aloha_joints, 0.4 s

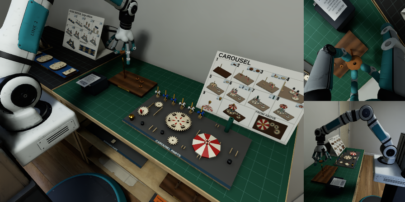R joints -7 33 87 16 63 8, 633 137 192, -7 23 -97, 99 -13 -10, 33, tips 0 -24 132, 97 -32 141, 15 19 132, -14 20 132, -97 -31 141. Torso joints 684. Base. Camera -31 -570 644, 61 45 -65, 60 -80 1
[-0.130, 0.572, 1.525, 0.274, 1.097, 0.145, 0.21, 0.000, -0.024, 0.132, 0.097, -0.032, 0.141, 0.015, 0.019, 0.132, -0.014, 0.020, 0.132, -0.097, -0.031, 0.141, 0.684, 0.000, 0.000, 0.000]

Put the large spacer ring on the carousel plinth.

[-0.131, 0.577, 1.536, 0.269, 1.076, 0.144, 0.11, 0.000, -0.021, 0.130, 0.096, -0.031, 0.142, 0.012, 0.017, 0.130, -0.013, 0.018, 0.132, -0.097, -0.031, 0.141, 0.684, 0.000, 0.000, 0.000]
